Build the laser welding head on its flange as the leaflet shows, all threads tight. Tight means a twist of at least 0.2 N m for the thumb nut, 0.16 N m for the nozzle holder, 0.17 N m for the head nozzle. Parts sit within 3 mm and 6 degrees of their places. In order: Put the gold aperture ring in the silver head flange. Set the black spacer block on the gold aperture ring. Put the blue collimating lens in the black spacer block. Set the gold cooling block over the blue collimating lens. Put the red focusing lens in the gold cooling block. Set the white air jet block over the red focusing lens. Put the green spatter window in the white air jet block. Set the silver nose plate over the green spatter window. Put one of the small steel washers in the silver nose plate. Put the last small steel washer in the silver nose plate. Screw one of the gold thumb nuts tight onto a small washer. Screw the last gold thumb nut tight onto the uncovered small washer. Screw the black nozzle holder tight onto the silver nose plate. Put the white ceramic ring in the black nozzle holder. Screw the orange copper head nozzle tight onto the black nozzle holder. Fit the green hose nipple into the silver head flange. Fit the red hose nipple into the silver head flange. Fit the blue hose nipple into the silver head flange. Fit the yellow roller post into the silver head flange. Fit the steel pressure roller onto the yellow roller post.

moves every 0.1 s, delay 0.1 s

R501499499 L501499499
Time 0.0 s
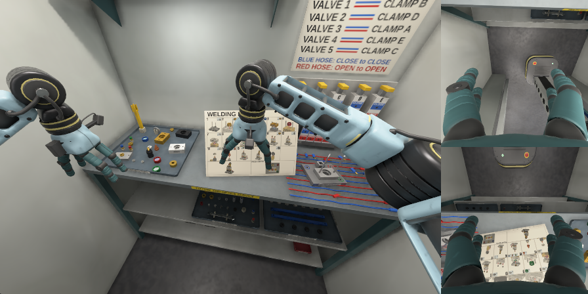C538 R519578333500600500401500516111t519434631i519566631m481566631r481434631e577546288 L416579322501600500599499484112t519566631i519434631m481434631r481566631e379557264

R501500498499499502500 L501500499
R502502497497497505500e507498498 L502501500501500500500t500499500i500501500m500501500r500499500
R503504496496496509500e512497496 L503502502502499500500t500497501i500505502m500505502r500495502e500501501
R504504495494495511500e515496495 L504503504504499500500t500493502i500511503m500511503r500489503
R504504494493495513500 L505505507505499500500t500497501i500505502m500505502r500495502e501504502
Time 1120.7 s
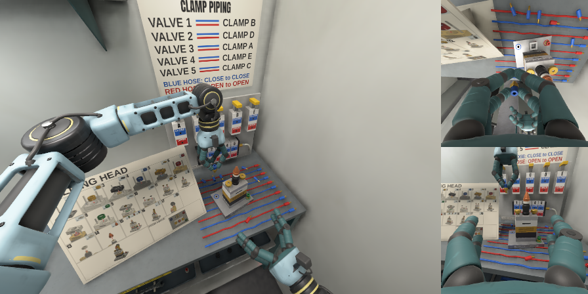C538 R529615301449493586586500551111t519434631i519566631m481566631r481434631e593605187 L494596347505599491591499541000t519505631i519494631m481488631r481513631e429547308

L498519518
L498520515
L498521511
L498521507
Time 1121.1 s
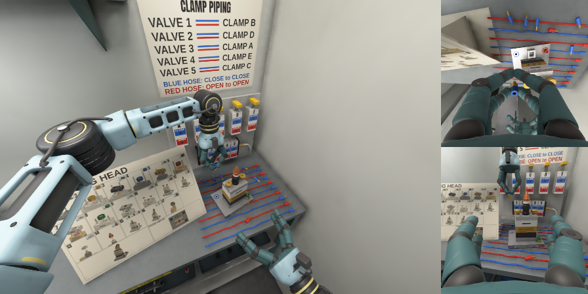C538 R529615301449493586586500551111t519434631i519566631m481566631r481434631e593605187 L494601351505600491591499541000t519505631i519494631m481488631r481513631e431550309

L498519504
L499517503
L499513502
L500510501
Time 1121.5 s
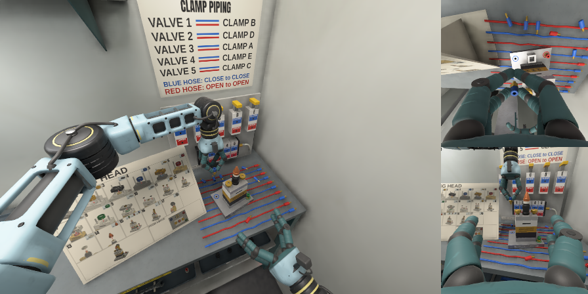C538 R529615301449493586586500551111t519434631i519566631m481566631r481434631e594605187 L494608353505600492591499541000t519505631i519494631m481488631r481513631e432553309

L500506500
hold
hold
hold
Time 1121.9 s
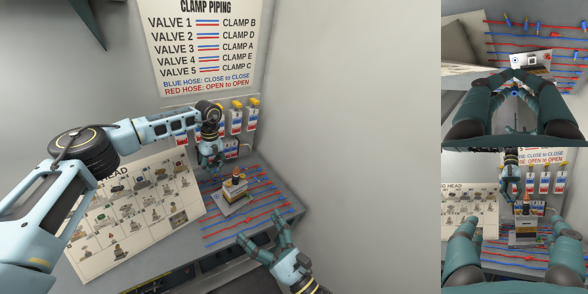C538 R529615301449493586586500551111t519434631i519566631m481566631r481434631e594605187 L494609353505600492591499541000t519505631i519494631m481488631r481513631e432553309

L499499499
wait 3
L500501499
L500503499
L500507499
L500509499
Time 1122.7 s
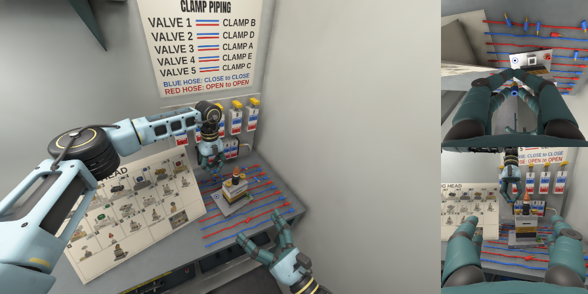C538 R529615301449493586586500551111t519434631i519566631m481566631r481434631e593605187 L494610353505600492591499541000t519505631i519494631m481488631r481513631e432554309

L500512499
L501515498
L501517498
L501518498
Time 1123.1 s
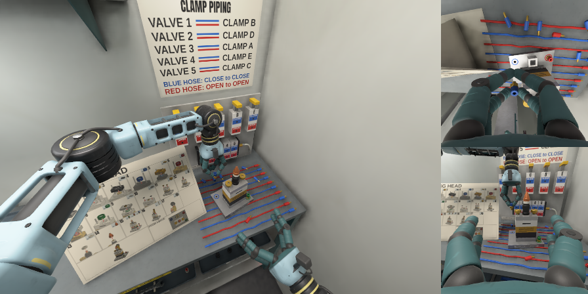C538 R529615301449493586586500551111t519434631i519566631m481566631r481434631e594605187 L494614353505600492591499541000t519505631i519494631m481488631r481513631e433556309

L501518498
L501519499
L500519499
L499519500
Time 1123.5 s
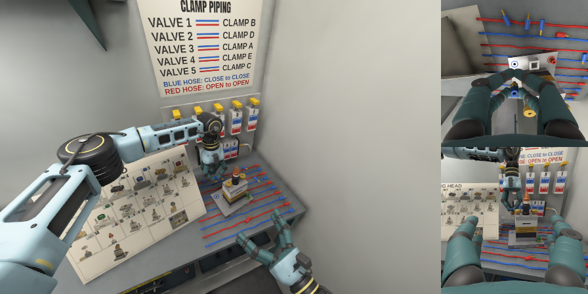C538 R529615301449493586586500551111t519434631i519566631m481566631r481434631e593605187 L494621353505600492591499541000t519505631i519494631m481488631r481513631e433558309

L499519499
L499520499
L499520499
L499520499
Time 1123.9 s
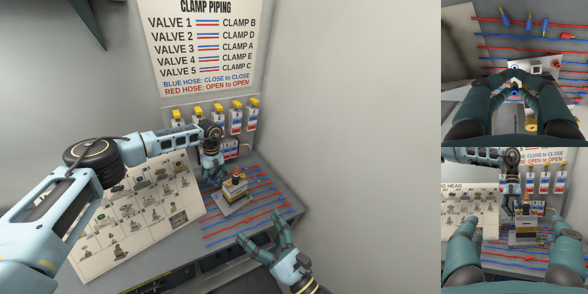C538 R529615301449493586586500551111t519434631i519566631m481566631r481434631e594605187 L494626353505600492591499541000t519505631i519494631m481488631r481513631e434561309

L500519499
L500518499
L500517500
L499517500
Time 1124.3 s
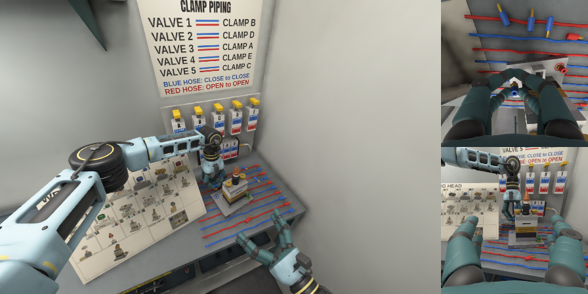C538 R529615301449493586586500551111t519434631i519566631m481566631r481434631e593605187 L494633353505600492591499541000t519505631i519494631m481488631r481513631e435564309

L499515500
L500514499
L500511499
L500507499
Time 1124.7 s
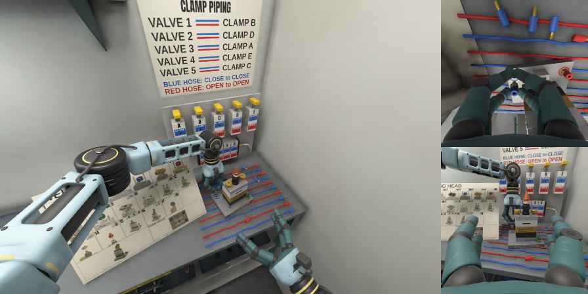C538 R529615301449493586586500551111t519434631i519566631m481566631r481434631e594605187 L494637353505600492591499541000t519505631i519494631m481488631r481513631e436566309

hold
hold
L499500499
L499500499
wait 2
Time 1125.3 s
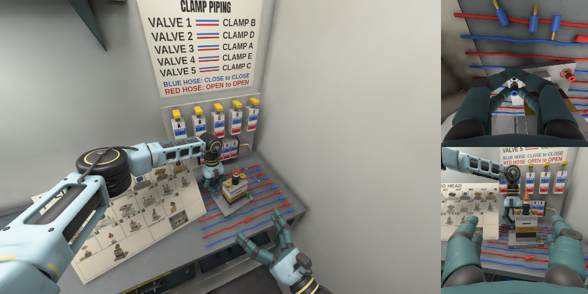C538 R529615301449493586586500551111t519434631i519566631m481566631r481434631e593605187 L494638353505600492591499541000t519505631i519494631m481488631r481513631e436567309

L499500499
L499501499
L499503498
L500504498
L500505497
L500506497
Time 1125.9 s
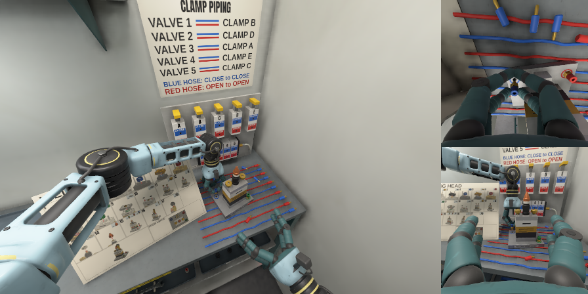C538 R529615301449493586586500551111t519434631i519566631m481566631r481434631e594605187 L494639353505600492591499541000t519505631i519494631m481488631r481513631e436567309

L500506497
L500505497
L500503498
L500502498
